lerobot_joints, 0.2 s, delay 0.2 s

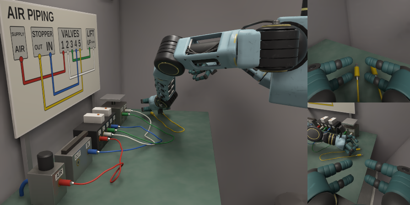R joints 26 33 -5 103 71 -78 57, 570 -192 172, 49 66 -57, 80 -60 0, 22, tips 19 -19 109, 19 19 109, -19 19 109, -19 -19 109. L joints 87 9 -130 67 163 23 43, 678 -42 44, 76 -51 -41, -56 -83 0, 22, tips 19 19 109, 19 -19 109, -19 -20 109, -19 19 109. Torso joints 706. Base. Camera -128 888 380, 63 -73 -25, -76 -65 0
{"right_j1.pos": 26.1, "right_j2.pos": 32.6, "right_j3.pos": -5.2, "right_j4.pos": 103.3, "right_j5.pos": 71.3, "right_j6.pos": -77.9, "right_j7.pos": 57.0, "right_grip.pos": 20, "right_thumb_x.pos": 18.6, "right_thumb_y.pos": -19.0, "right_thumb_z.pos": 108.9, "right_index_x.pos": 18.6, "right_index_y.pos": 19.2, "right_index_z.pos": 109.3, "right_middle_x.pos": -18.6, "right_middle_y.pos": 19.5, "right_middle_z.pos": 108.6, "right_ring_x.pos": -18.6, "right_ring_y.pos": -18.6, "right_ring_z.pos": 109.0, "left_j1.pos": 87.5, "left_j2.pos": 8.5, "left_j3.pos": -129.6, "left_j4.pos": 67.4, "left_j5.pos": 163.3, "left_j6.pos": 22.6, "left_j7.pos": 42.6, "left_grip.pos": 20, "left_thumb_x.pos": 18.6, "left_thumb_y.pos": 19.3, "left_thumb_z.pos": 109.2, "left_index_x.pos": 18.6, "left_index_y.pos": -18.9, "left_index_z.pos": 109.3, "left_middle_x.pos": -18.6, "left_middle_y.pos": -19.7, "left_middle_z.pos": 108.7, "left_ring_x.pos": -18.6, "left_ring_y.pos": 19.2, "left_ring_z.pos": 109.0, "t1.pos": 706.3, "forward.pos": 0.0, "left.pos": 0.0, "turn_left.pos": 0.0}

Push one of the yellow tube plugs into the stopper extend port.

{"right_j1.pos": 26.1, "right_j2.pos": 32.6, "right_j3.pos": -5.2, "right_j4.pos": 103.3, "right_j5.pos": 71.2, "right_j6.pos": -77.9, "right_j7.pos": 57.0, "right_grip.pos": 19, "right_thumb_x.pos": 18.6, "right_thumb_y.pos": -19.1, "right_thumb_z.pos": 109.0, "right_index_x.pos": 18.6, "right_index_y.pos": 19.2, "right_index_z.pos": 109.2, "right_middle_x.pos": -18.6, "right_middle_y.pos": 19.5, "right_middle_z.pos": 108.5, "right_ring_x.pos": -18.6, "right_ring_y.pos": -19.2, "right_ring_z.pos": 109.1, "left_j1.pos": 90.6, "left_j2.pos": -0.6, "left_j3.pos": -144.2, "left_j4.pos": 63.5, "left_j5.pos": 163.8, "left_j6.pos": 27.6, "left_j7.pos": 60.1, "left_grip.pos": 11, "left_thumb_x.pos": 18.6, "left_thumb_y.pos": 14.1, "left_thumb_z.pos": 107.9, "left_index_x.pos": 18.6, "left_index_y.pos": -13.4, "left_index_z.pos": 107.3, "left_middle_x.pos": -18.6, "left_middle_y.pos": -13.7, "left_middle_z.pos": 107.0, "left_ring_x.pos": -18.6, "left_ring_y.pos": 13.1, "left_ring_z.pos": 107.2, "t1.pos": 707.0, "forward.pos": 0.0, "left.pos": 0.0, "turn_left.pos": 0.0}
